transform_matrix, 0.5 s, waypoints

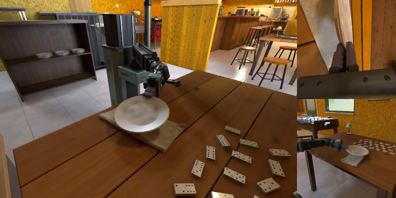R 533 -384 70, 38 -90 -21, 8 -19 98, 5. Camera 906 -750 359, -62 61 -50, 70 71 1
matrix: 0.921 0.079 0.382 0.533 0.391 -0.195 -0.900 -0.384 0.003 0.978 -0.210 0.070; gripper: 0.005

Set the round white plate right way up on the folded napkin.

matrix: 0.920 0.133 0.367 0.535 0.391 -0.315 -0.865 -0.386 0.000 0.940 -0.342 0.046; gripper: 0.000
